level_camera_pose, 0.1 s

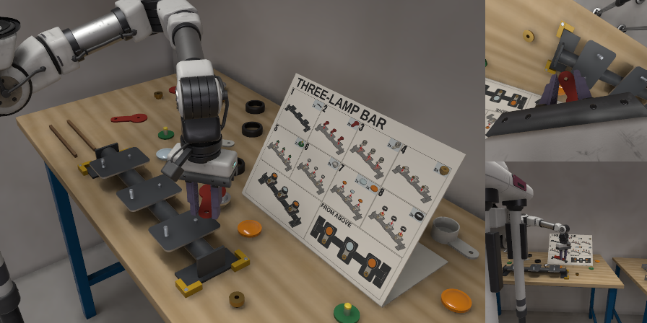R -72 576 737, 0 100 0, -96 0 28, 30. Base. Camera 711, 0 54 84, 100 1 0
R482644434500600500404500528030 B500500500

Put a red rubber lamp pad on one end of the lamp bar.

R472643436499600500418499557000
